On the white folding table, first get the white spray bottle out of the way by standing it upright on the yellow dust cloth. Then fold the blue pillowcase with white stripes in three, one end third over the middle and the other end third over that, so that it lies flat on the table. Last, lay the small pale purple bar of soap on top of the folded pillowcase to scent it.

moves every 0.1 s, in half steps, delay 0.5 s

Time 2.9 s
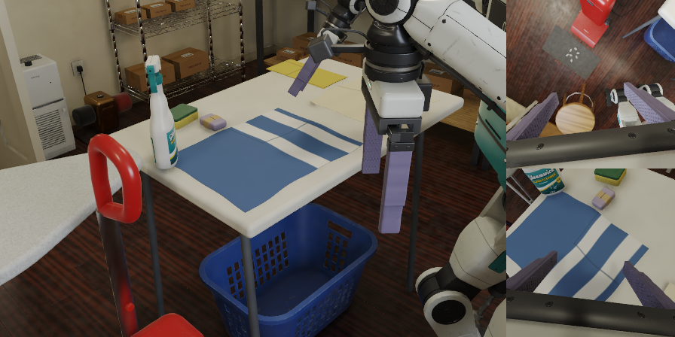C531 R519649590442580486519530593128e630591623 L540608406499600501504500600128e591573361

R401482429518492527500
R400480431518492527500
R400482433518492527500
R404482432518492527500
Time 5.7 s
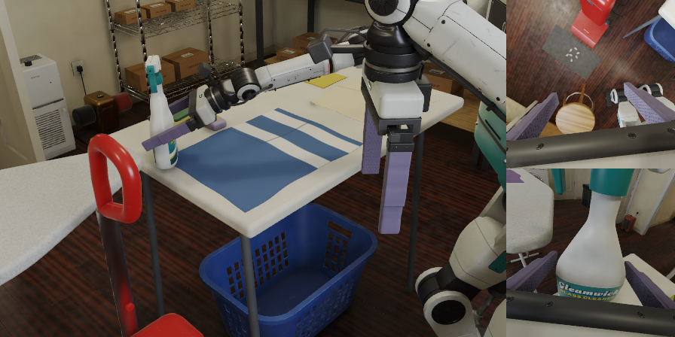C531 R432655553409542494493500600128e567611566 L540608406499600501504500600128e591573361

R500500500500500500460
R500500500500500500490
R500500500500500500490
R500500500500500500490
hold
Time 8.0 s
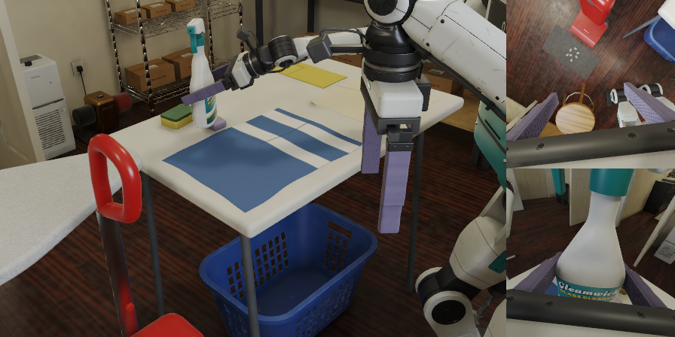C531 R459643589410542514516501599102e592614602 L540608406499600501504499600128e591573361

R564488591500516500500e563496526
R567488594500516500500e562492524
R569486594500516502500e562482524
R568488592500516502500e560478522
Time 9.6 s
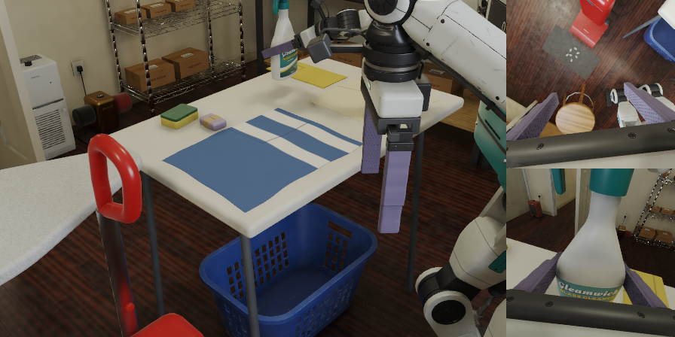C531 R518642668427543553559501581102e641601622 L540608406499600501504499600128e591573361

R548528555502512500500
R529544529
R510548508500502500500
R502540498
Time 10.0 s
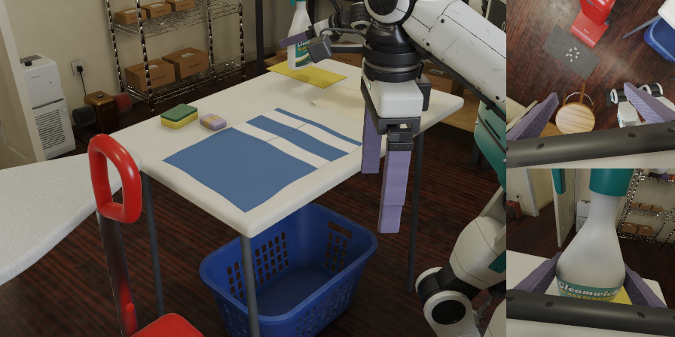C531 R533642688433543561568501574102e648603620 L540608406499600501504500600128e591573361

R501524496e496526491
R501510496
R502502498
hold
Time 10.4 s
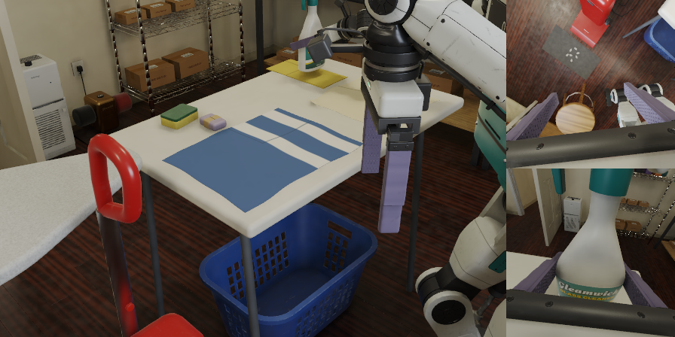C531 R540650696436542565571500570102e649606619 L540608406499600500504500600128e591573361

hold
hold
R500496500500500500500
hold
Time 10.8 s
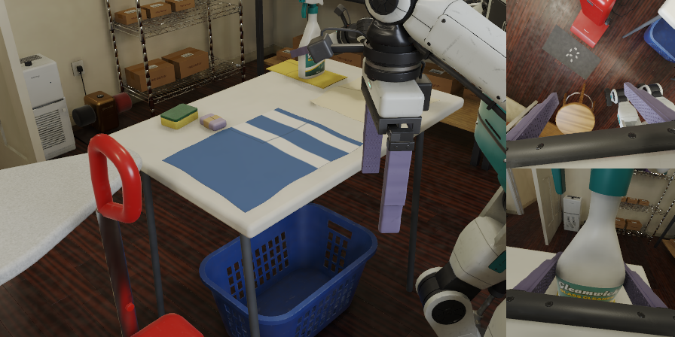C531 R540655696436542565572501570102e648612617 L540608406499600500504500600128e591573361

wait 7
R500500500500500500526
hold
hold
hold
hold
R502502500
R510498490
R529490471
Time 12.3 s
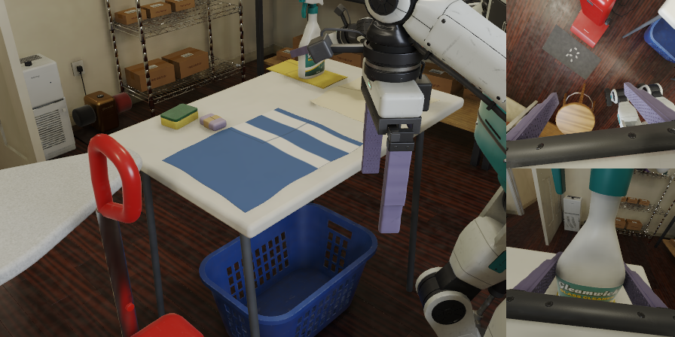C531 R540655696436542565572501570102e648611617 L540608406499600500504500600128e591573361

R546478456
R557466443e575522466
R560460436500500498500e574536454
R559460432e567536451
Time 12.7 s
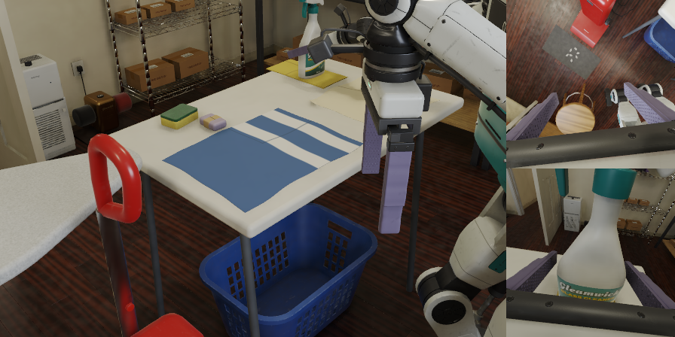C531 R540655696436542565572501570128e649612617 L540608406499600501504500600128e591573361

R545470423495500495493e552516465
R523488407485500487500e528492488
R504504395477500480486
R491514389474500475500
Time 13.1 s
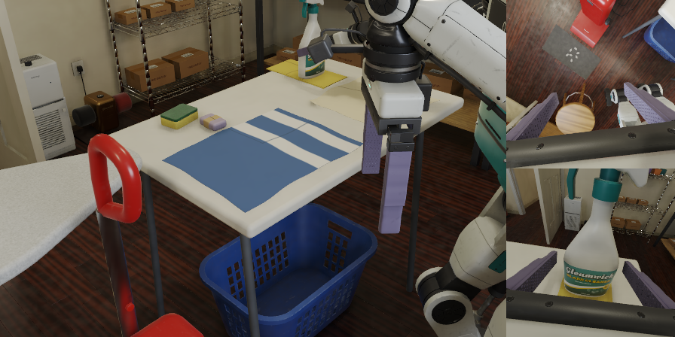C531 R550649685436542565572501570128e664616610 L540608406499600501504500600128e591573361

R488520386472502473493
R488522384470502474500
R488520384470500476493
R487518382470500474500
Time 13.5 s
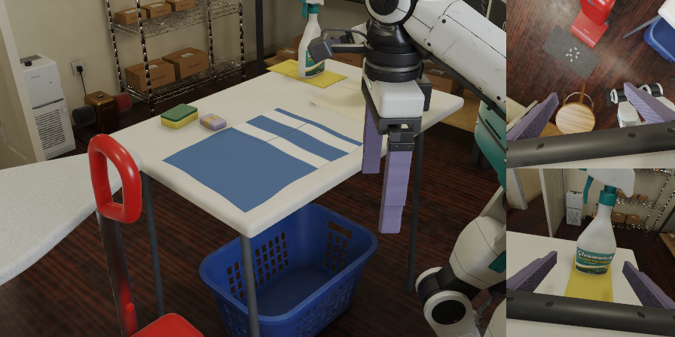C531 R559644667440551561572501570114e671616607 L540608406499600501504500600128e591573361

R487518382470500474493
R487518382472500473500
R489518382472500473492
R492516383470500474500
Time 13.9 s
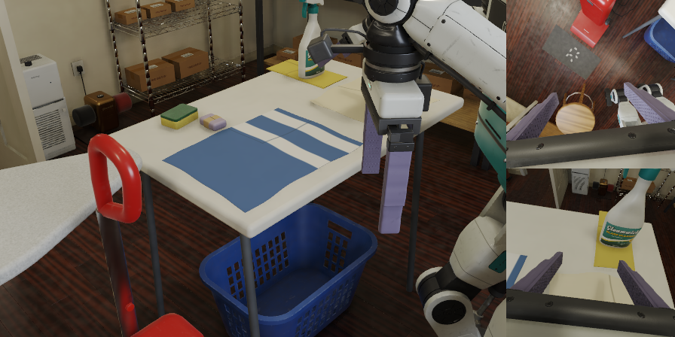C531 R556648643452572550573501569100e662609614 L540608406499600500504500600128e591573361

R492514383470500474493
R490512386470500474500e392372490
R491514388470500474494e397398475
R490518386470500476500e401430466
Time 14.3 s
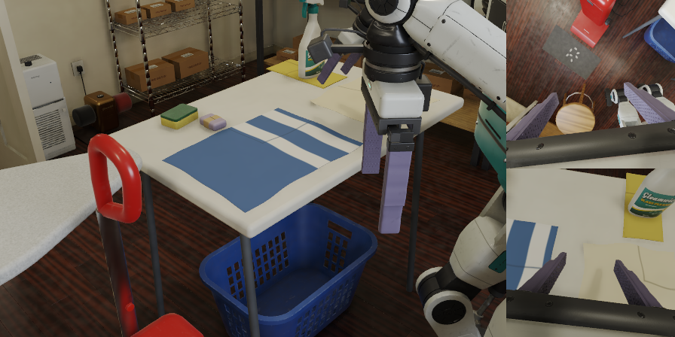C531 R554651621465587535573502568093e648600621 L540608406499600500504500600128e591573361

R492526404475502481500
R495542436483502487500e437478472
R495542468491500494500e457486479
R498524490e481490490
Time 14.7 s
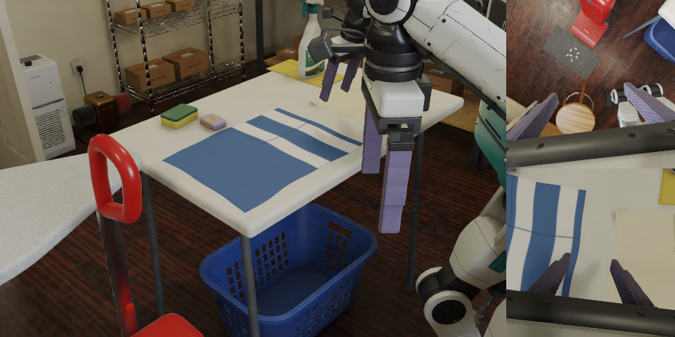C531 R552655593486598514573501568072e620568621 L540608405499600500504500600128e591573361

R500506498498500500503
hold
hold
hold
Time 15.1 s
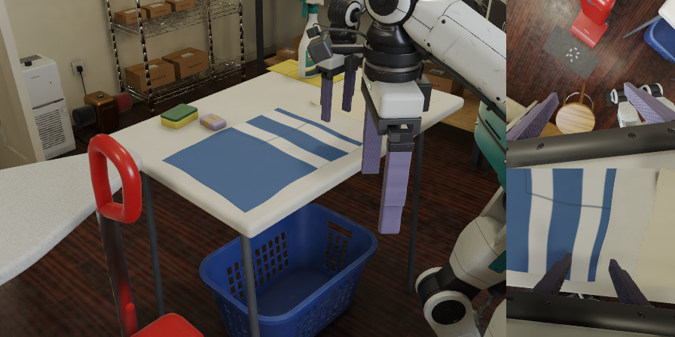C531 R551663575499600501574500567072e605562615 L540608405499600500504500600128e591573361

R500500500500500500503
R500500500500500500495
hold
hold
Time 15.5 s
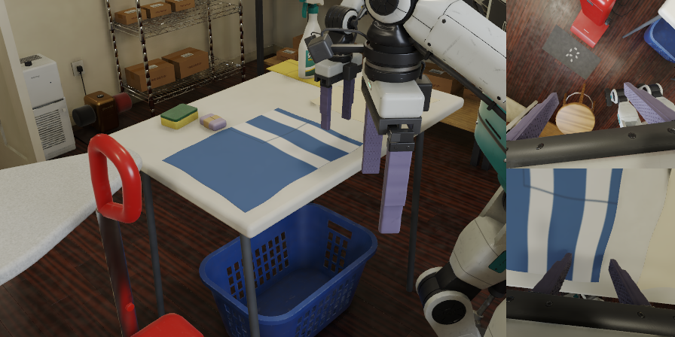C531 R551664575499600499574501567072e604561614 L540608406499600500504500600128e591573361

hold
Re505508505
Re508524510
Re511532514
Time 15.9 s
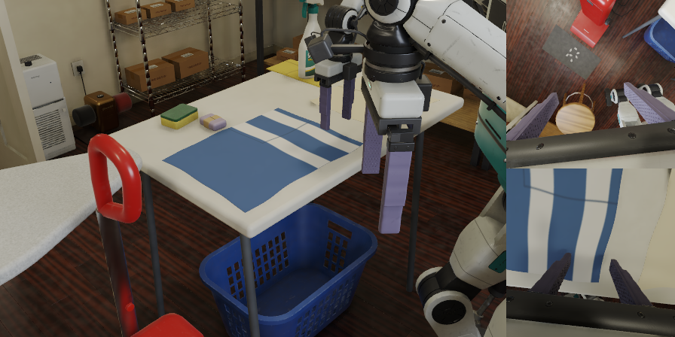C531 R551664575499600499574501567070e604561614 L540608406499600501504500600128e591573361

R500500500e511532512
Re511536512
Re510530510
hold
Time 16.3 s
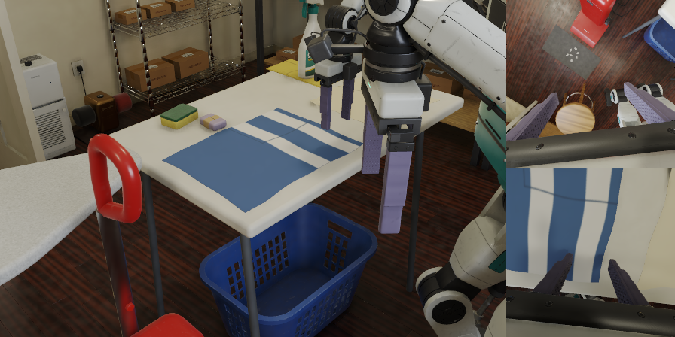C531 R551664575499600499574501567070e605562615 L540608405499600501504500600128e591573361

hold
hold
hold
hold
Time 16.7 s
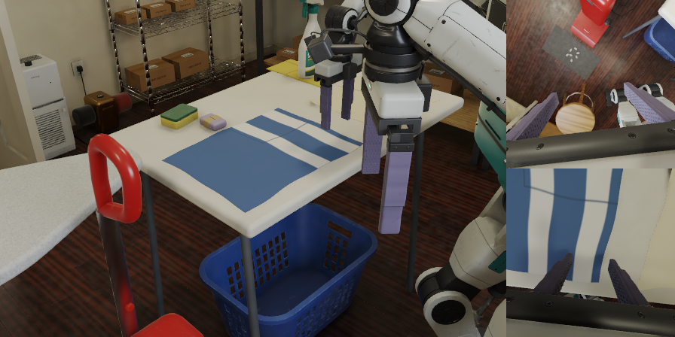C531 R551664575499600499574501567070e607570618 L540608406499600501504499600128e591573361

R500500502
R499498506500502500500
R501496512502502502500
R502496518502504502500
R503494522502504502500e513492503
R503492526504504501500e513490503
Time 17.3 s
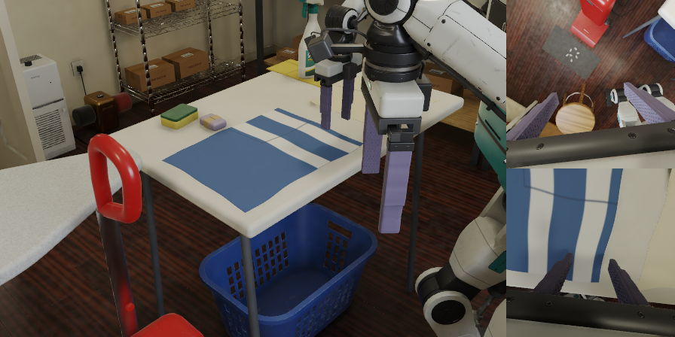C531 R551664575499600499574501567070e607571618 L540608406499600501504500600128e591573361

R504490530504506501500e517490505
R507492535504508501500e519492504
R508492537506508501500e522492506
R510490537506508501500e522494506
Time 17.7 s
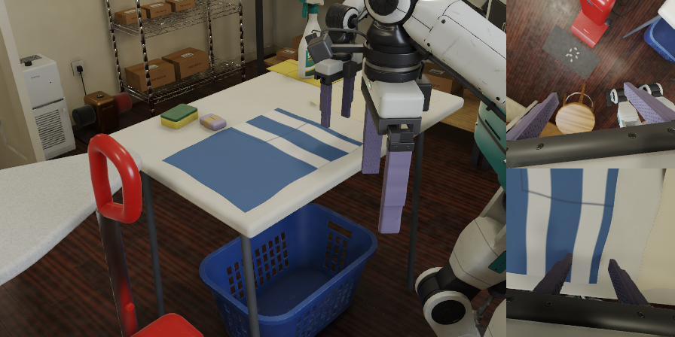C531 R551663578498600501576501566070e610570619 L540608406499600501504500600128e591573361

R512490538504510499500e526494507
R513492540504512499500e530496508
R514492538504512501500e532498507
R516494536502510502500e530500506
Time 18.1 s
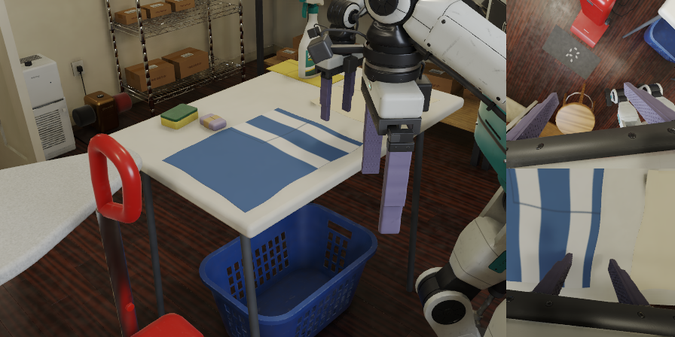C531 R552662585497600504578500562070e614569620 L540608406499600501504500600128e591573361

R517496533500510500500e530504506
R518498529500512500500e528504504
R519500523500510500500e528508504
R518504519498508500500e523514503
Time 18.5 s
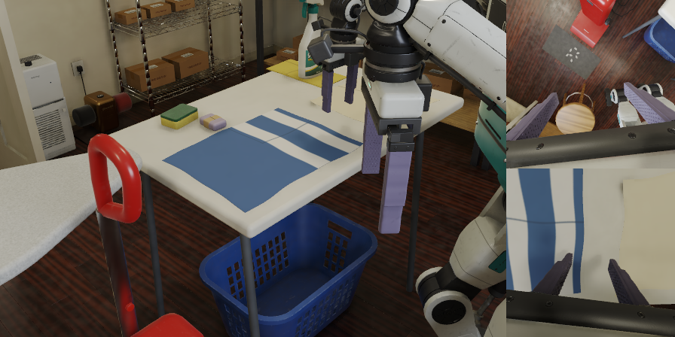C531 R555660593497600507583498556070e621568622 L540608405499600501504500600128e591573361

R517508513496508499500e524522505
R515508505496508499500e519522504
R514510499496506499500e515524503
R510512492494504499500e515524503
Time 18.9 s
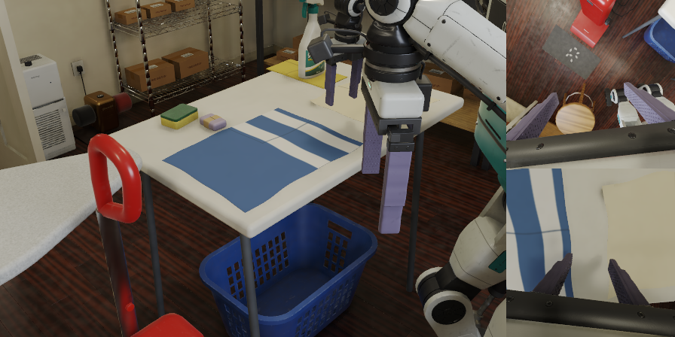C531 R558659599497600507587499549070e626569623 L540608406499600501504500600128e591573361

R507514486494504499500e509530502
R504514481494502499500e505534503
R501514475492498500500
R496512472492496500500
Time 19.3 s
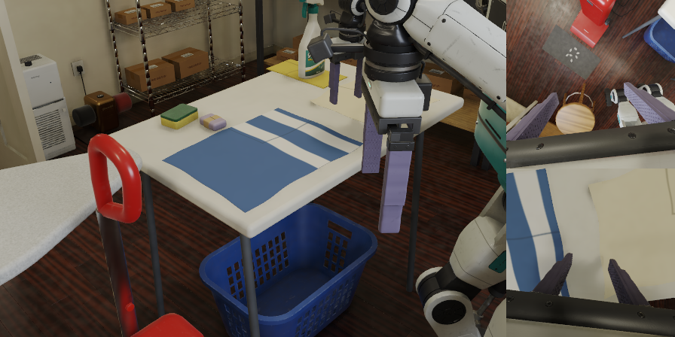C531 R562660602498600504590500543070e632575624 L540608406499600501504500600128e591573361

R493512469494496499500e490536500
R491510467494494499500e484528499
R486506464494492501500e481520498
R487504466496492501500e479516498
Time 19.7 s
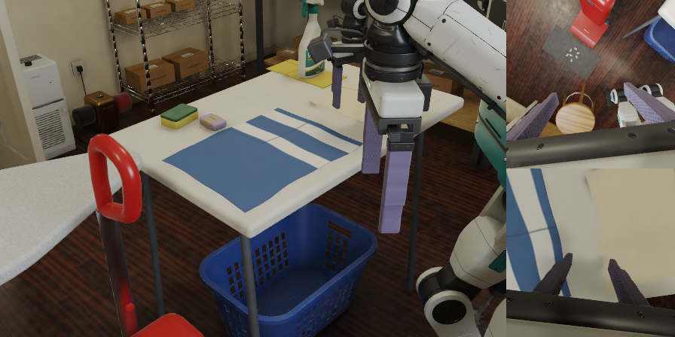C531 R563663598498600499591502542070e634581624 L540608406499600500504500600128e591573361

R487504466498490498500e475518497
R485500468498490500500e472514496
R485500468498490500500e477510497
R486498470500488500500e472506496
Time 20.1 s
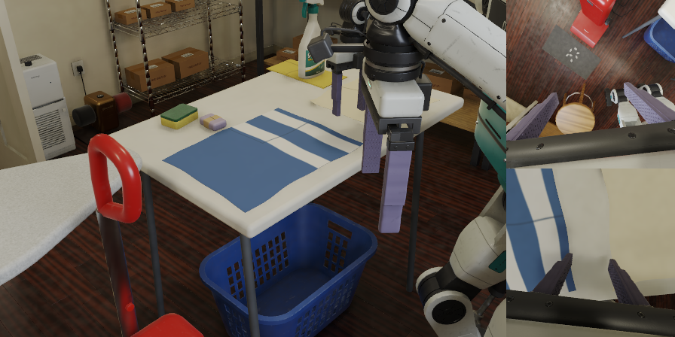C531 R562666591499600493589504545070e631588624 L540608406499600500504500600128e591573361

R487496476502488500500e472502496
R485494479502490502500e474500495
R488494480502490502500e476500495
R488492484504490501500e476498495
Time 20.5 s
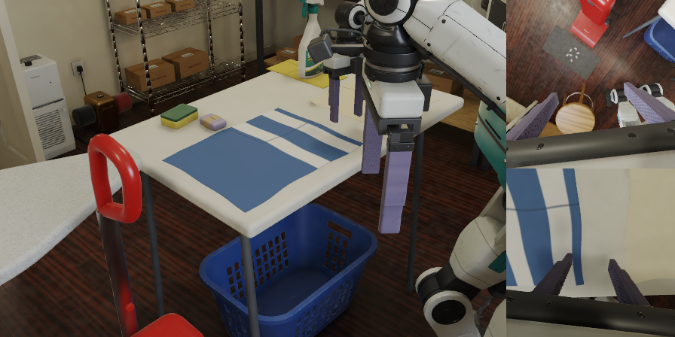C531 R559666584499600492586505551070e625591623 L540608406499600500504500600128e591573361

R489492488504492501500e476492495
R490494490504492501500e481494496
R490494492504492501500e481490496
R492494493504494501500
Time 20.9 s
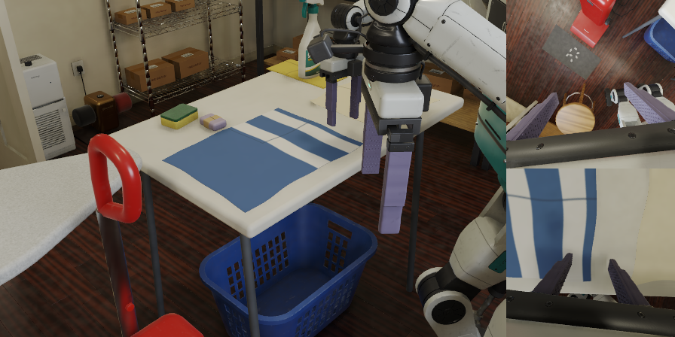C531 R556665579500600493581505558070e620591622 L540608406499600500504500600128e591573361

R493492495502496502500
R495496497502496500500
R496496499502496500500e489494496
R496498499502498500500e491492498
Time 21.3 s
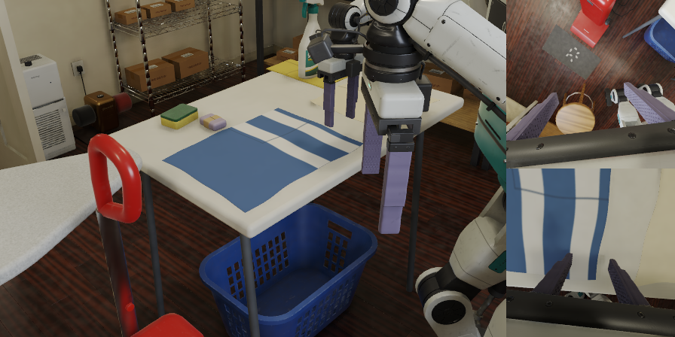C531 R553664576499600496577503564070e615589621 L540608405499600500504500600128e591573361

hold
R500500500
hold
hold
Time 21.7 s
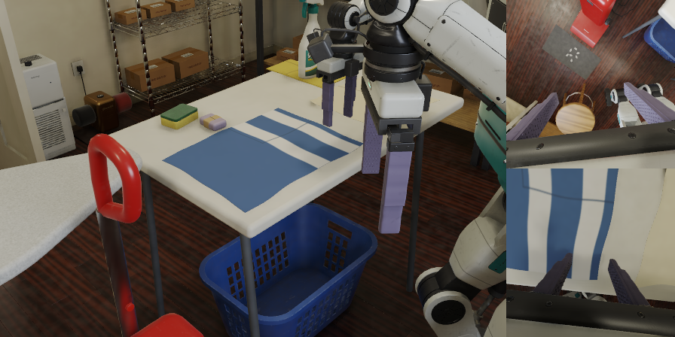C531 R552663575499600498575502567070e613589620 L540608406499600501504500600128e591573361

R500504500
R500520498
R500540498
R500548498
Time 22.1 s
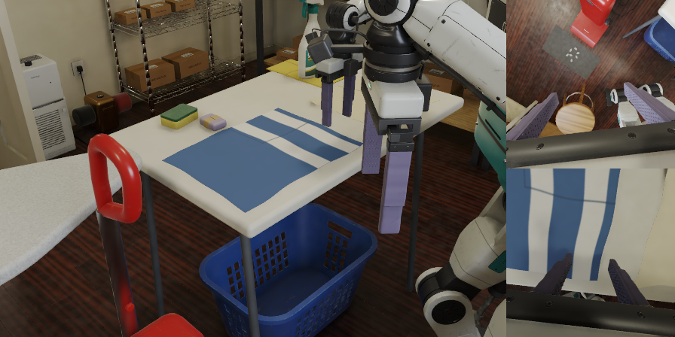C531 R552662575499600499574501567070e612588620 L540608406499600501504500600128e591573361

R498548498500500502500
R500538498
R500526500
R500514500
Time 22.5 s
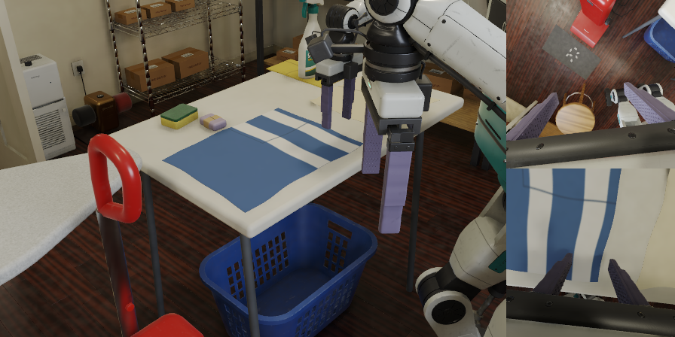C531 R551667575499600499574501567070e611589620 L540608406499600501504500600128e591573361

hold
hold
hold
R500502500
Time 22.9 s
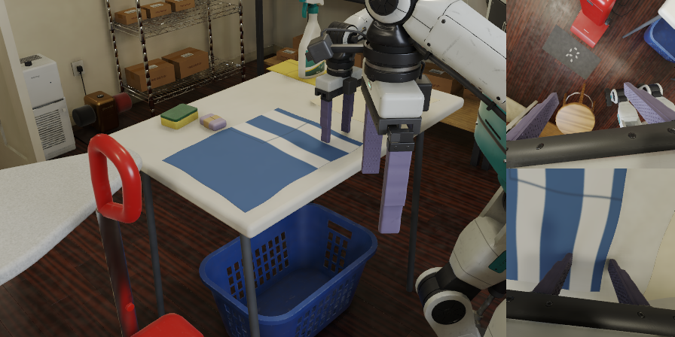C531 R551675575498600499574502567070e611592619 L540608406499600501504500600128e591573361

R500504500
R500506500
hold
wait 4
R497506495502500500488
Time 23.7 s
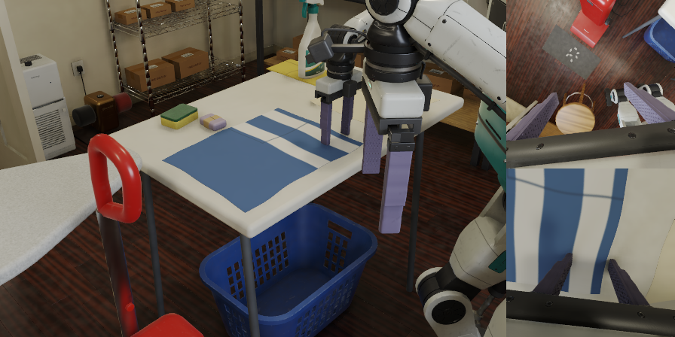C531 R551676575498600499574502567070e611592619 L540608405499600501504500600128e591573361

R492506490502500498484
hold
R498506498
hold
R500504502500500500500
R498494498492500510500
R495480495483500518500
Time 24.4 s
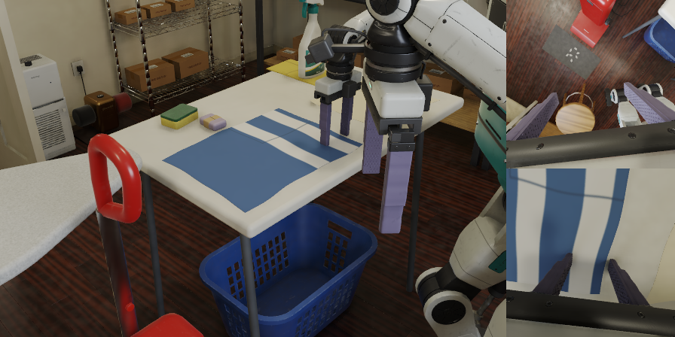C531 R550675573498600499574502567062e609593619 L540608405499600501504500600128e591573361

R492468493480500523500
R490466492479500525500
R490470490479500525500
R488478490478500523500
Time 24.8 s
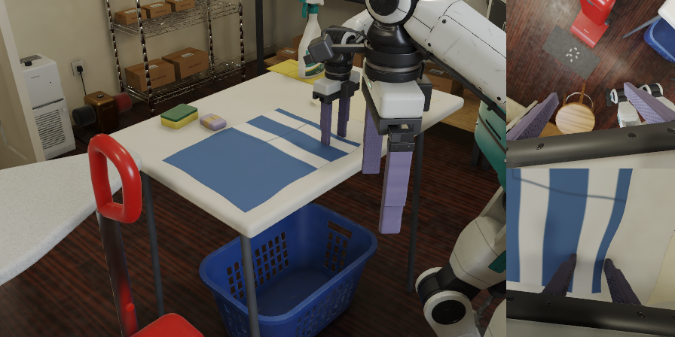C531 R550675573497600498574504567054e611592620 L540608405499600501504499600128e591573361

R487494488481500518500
R487510488487500515500
R490520490492500510500
R494522493495500505466
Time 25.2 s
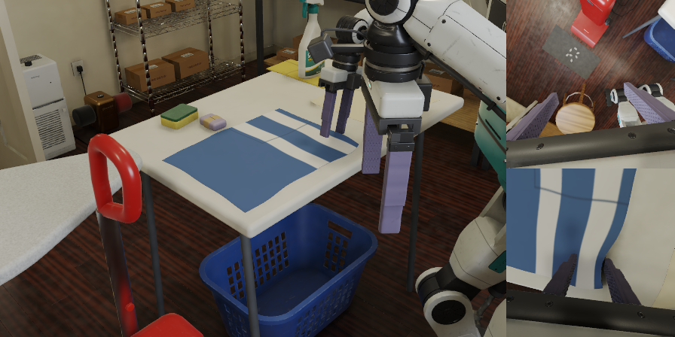C531 R548670571482597485572524565054e621588623 L540608405499600501504499600128e591573361

R502518502
R508514510498500500460
R516512517500500500460
R518514519500500500476
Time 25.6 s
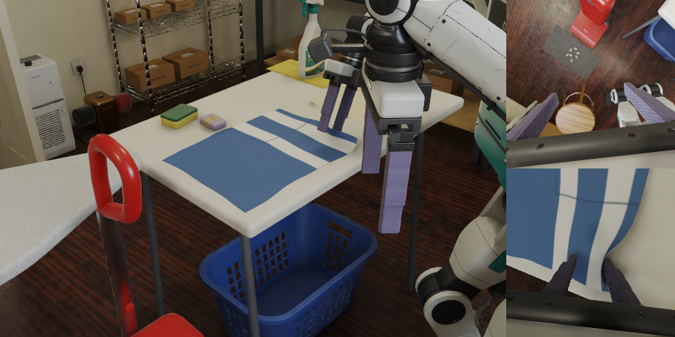C531 R545669569467590472567543561054e629586624 L540608406499600501504499600128e591573361

R513510512
hold
R502506502
hold
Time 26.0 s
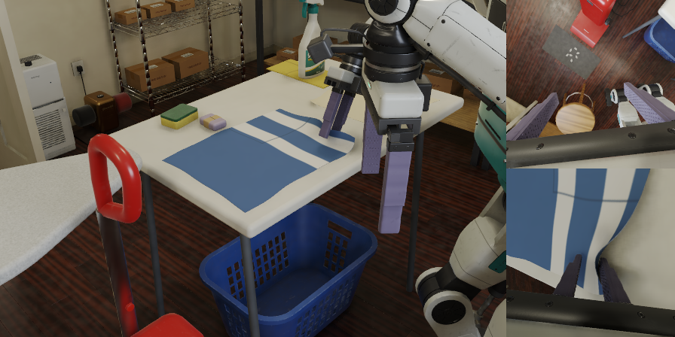C531 R546672570466589470566545560013e631585624 L540608406499600501504500600128e591573361

hold
hold
hold
hold
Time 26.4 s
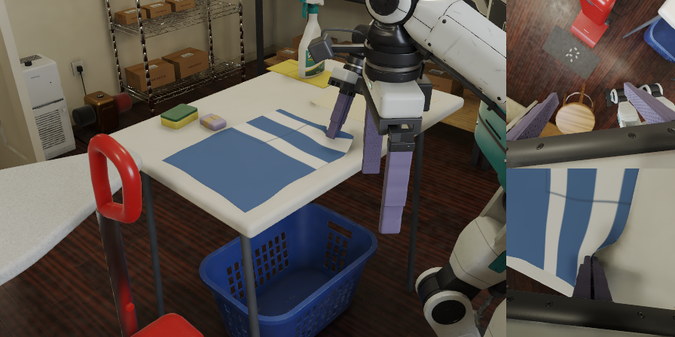C531 R548673571466589469565546560002e633585624 L540608405499600501504499600128e591573361

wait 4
R493476497508500490500
R484446493517500482500
R472430483522500477500
R464432477525500472500
R455440469530502467500e354518457
R449448460533500464500e335508433
R447456452535498464500e333494408
